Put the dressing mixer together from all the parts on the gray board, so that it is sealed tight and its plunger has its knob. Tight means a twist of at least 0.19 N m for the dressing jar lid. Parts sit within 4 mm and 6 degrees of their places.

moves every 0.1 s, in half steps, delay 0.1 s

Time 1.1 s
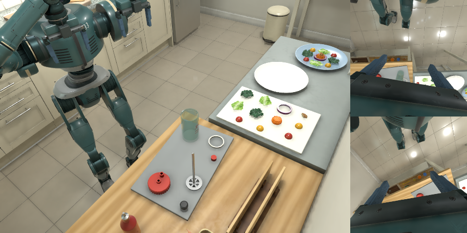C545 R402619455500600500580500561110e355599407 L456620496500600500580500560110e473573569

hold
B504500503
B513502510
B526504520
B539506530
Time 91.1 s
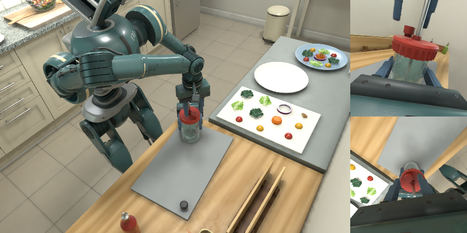C545 R507668423501600500404500470046e448588384 L504690424496500400400501504071e505686553

R493492452
R489496433
R486498421
R487500417
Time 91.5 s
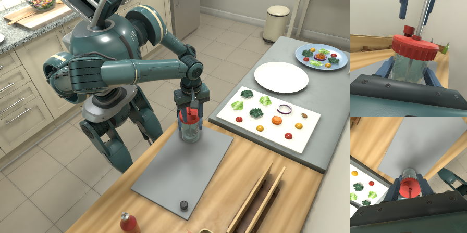C545 R505667409501600500405501470046e441589377 L504690424496500400400501504071e505686553

R490502421e467508469
R488506425500500500500e469508473
R488512425
R486518423
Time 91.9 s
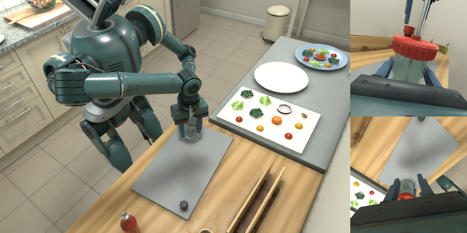C545 R503668393501600500405501470046e434592370 L504690424496500400400501504071e505686553

R484522425
R482526425
R485530427
R487534431e477540470
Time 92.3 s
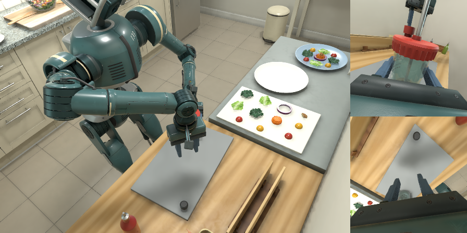C545 R500673377501600500405501470046e429597364 L504690424496500400400501504071e505686554

R487538431
R487540435
R490540443
R491542449
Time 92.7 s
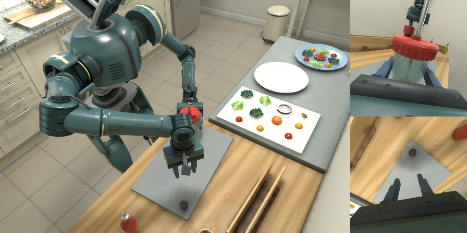C545 R497682363501600500405501470046e425605359 L504690424496500400400501504071e505686553

R492546457e490542485
R490550463e492546485
R491552471
R494548477
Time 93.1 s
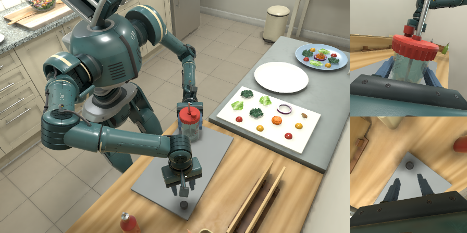C545 R495692354501600500405501470046e424613357 L504690424496500400400501504071e505686554

R494540483
R497530486
R497520492
R500512496
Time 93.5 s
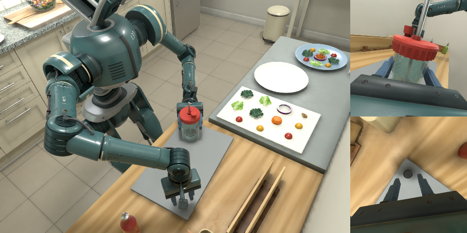C545 R494700351501600500405501470046e425617356 L504690424496500400400501504071e505686553

hold
hold
hold
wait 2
R502504500500500500494
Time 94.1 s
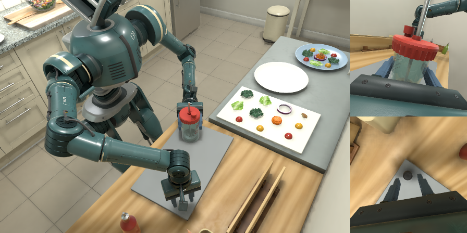C545 R494700351501600500405501470046e425617356 L504690424496500400400501504071e505686553

R502510500
R502518500
R502522500
R502524500
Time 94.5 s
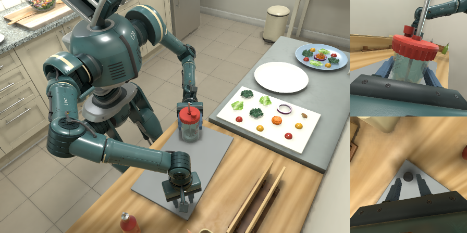C545 R495704351501600500404501470040e426619356 L504690424496500400400501504071e505686553

R504522502
R502518502
R502514500
hold
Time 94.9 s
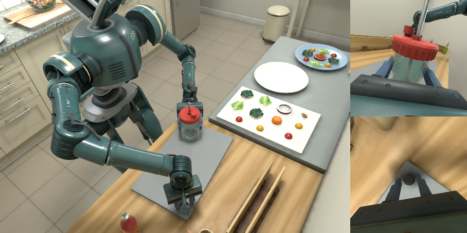C545 R495708351501600500405500470040e427621357 L504690424496500400400501504071e505686553

R500502500
hold
R500500500500500500460
hold
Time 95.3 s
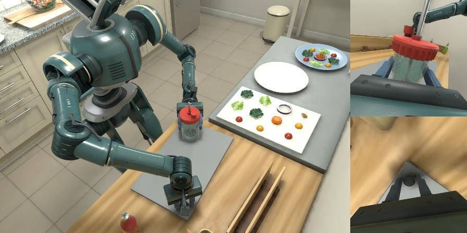C545 R495708351501600500405501470034e427621357 L504690424496500400400501504071e505686553

hold
hold
hold
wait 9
R500494500
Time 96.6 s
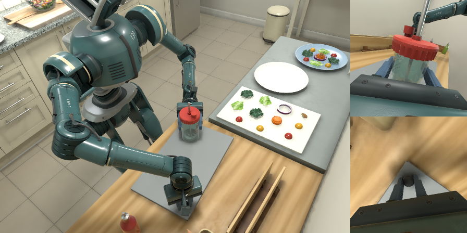C545 R495708351501600500405501470027e428621357 L504690424496500400400501504071e505686553

R500488500
R498478500
R496470500
R499458506
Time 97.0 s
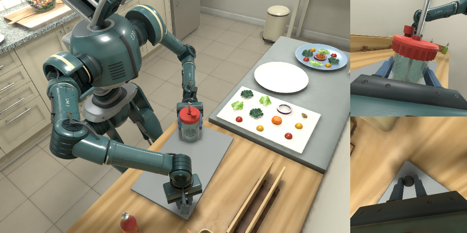C545 R495703351501600500405501470027e426619356 L504690424496500400400501504071e505686553

R501448514
R500440518
R500434524
R501430534e493458507
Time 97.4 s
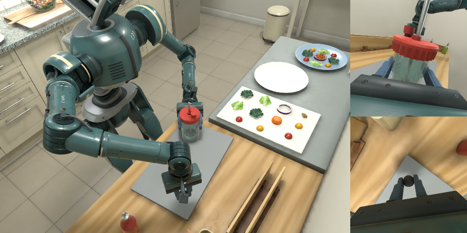C545 R495691355501600500405501470027e424613356 L504690424496500400400501504071e505686553

R503428546
R506430554
R508434557
R510438563
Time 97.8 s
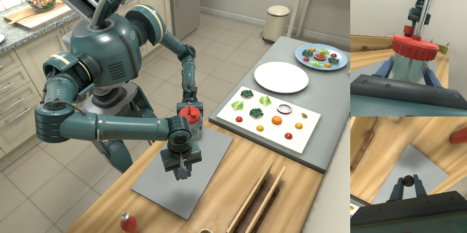C545 R496676366501600500405501470027e423604359 L504690424496500400400501504071e505686553

R511440567
R509444569
R507450568
R507454570
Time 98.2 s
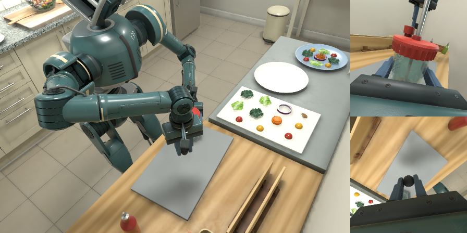C545 R498664381501600500405501470027e426597362 L504690424496500400400501504071e505686553

R507458572e519466526
R510462573
R512466575
R512470581
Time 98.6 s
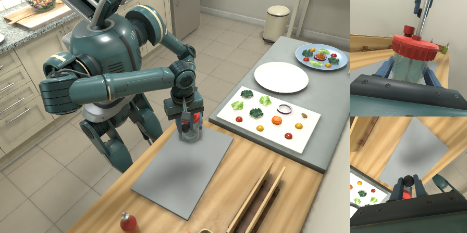C545 R500655397501600500404500470027e431591368 L504690424496500400400501504071e505686553

R513472583
R511476585
R511482583
R508490580
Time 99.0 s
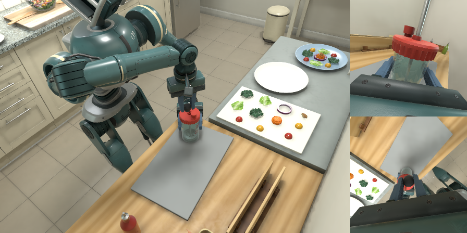C545 R502650415500600500405500470027e439586376 L504690424496500400400501504071e505686553

R508496576
R504508562
R503520546
R500528524
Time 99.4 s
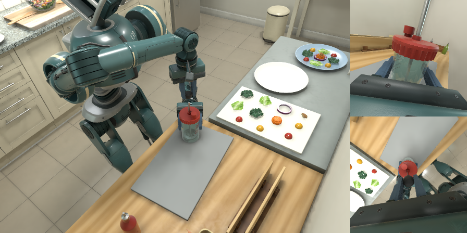C545 R503651428500600500404500470027e445585383 L504690424496500400400501504071e505686553

R501532506
R500526500
R500518500
R500508500
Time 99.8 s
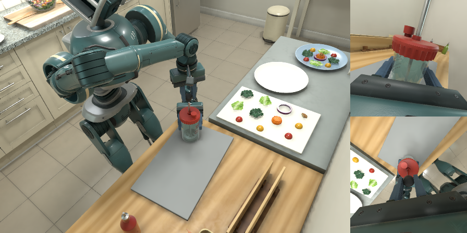C545 R504657429500600500405500470027e446587383 L504690424496500400400501504071e505686554

hold
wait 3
R500502500
R500506500
R500508500
